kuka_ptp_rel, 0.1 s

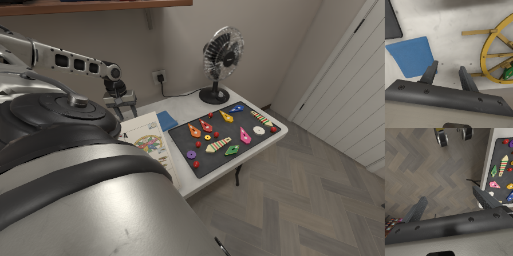R joints 104 32 -68 102 -71 115 -104, 384 -121 1139, 0 0 -100, 0 100 0, 110. L joints 51 114 -86 96 104 -57 39, 188 610 856, 0 0 -100, -87 49 0, 52. Torso joints 396. Base. Head 49 46. Camera 93 61 1270, 46 52 -72, 75 -66 0

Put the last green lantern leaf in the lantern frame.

L: PTP_REL {A1 -0.41, A2 -2.44, A3 2.54, A4 0.26, A5 -1.95, A6 -1.69, A7 0.81}
